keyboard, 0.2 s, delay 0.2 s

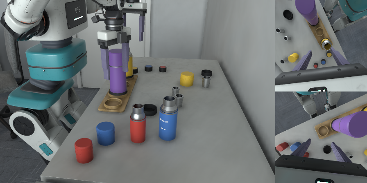R -82 332 876, 0 100 0, 63 0 77, 92. L -26 269 1198, -2 100 -4, -88 0 47, 84. Base. Camera 501, 0 43 90, 100 0 0

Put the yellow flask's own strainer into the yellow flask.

L> d46 f16 s15 k3 q11 j1
